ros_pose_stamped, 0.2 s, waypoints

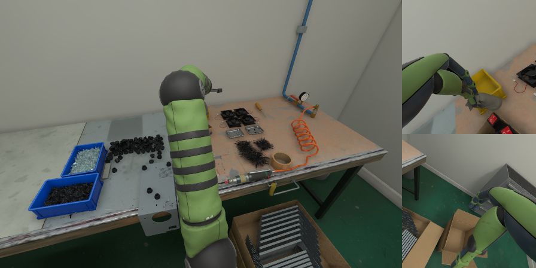R 561 42 1075, 0 0 -100, 100 0 0, 118, tips 15 -28 141, 23 110 144, 6 110 144. L 245 980 948, 4 39 -92, -17 -91 -39, 1, tips 13 -27 146, 24 -42 144, 6 -44 143. Camera -5 86 1413, 21 77 -60, 96 -27 0
right_pose: {position: {x: 0.5611, y: 0.0422, z: 1.0747}, orientation: {x: -0.707, y: -0.707, z: 0.001, w: 0.001}}
right_gripper: {position: 0.1181}
right_thumb: {thumb_x: 0.0151, thumb_y: -0.0277, thumb_z: 0.1408}
right_index: {index_x: 0.0232, index_y: 0.1102, index_z: 0.1438}
right_middle: {middle_x: 0.0062, middle_y: 0.1104, middle_z: 0.1438}
left_pose: {position: {x: 0.2446, y: 0.9803, z: 0.9479}, orientation: {x: -0.976, y: 0.088, z: -0.003, w: 0.198}}
left_gripper: {position: 0.0012}
left_thumb: {thumb_x: 0.0135, thumb_y: -0.0266, thumb_z: 0.1465}
left_index: {index_x: 0.0240, index_y: -0.0419, index_z: 0.1442}
left_middle: {middle_x: 0.0060, middle_y: -0.0436, middle_z: 0.1433}

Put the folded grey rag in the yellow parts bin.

right_pose: {position: {x: 0.5610, y: 0.0426, z: 1.0746}, orientation: {x: -0.707, y: -0.707, z: 0.001, w: 0.000}}
left_pose: {position: {x: 0.2475, y: 1.0332, z: 0.9436}, orientation: {x: -0.977, y: 0.013, z: 0.001, w: 0.212}}
left_gripper: {position: 0.0000}
left_thumb: {thumb_x: 0.0156, thumb_y: -0.0374, thumb_z: 0.1464}
left_index: {index_x: 0.0212, index_y: -0.0358, index_z: 0.1415}
left_middle: {middle_x: 0.0063, middle_y: -0.0414, middle_z: 0.1423}
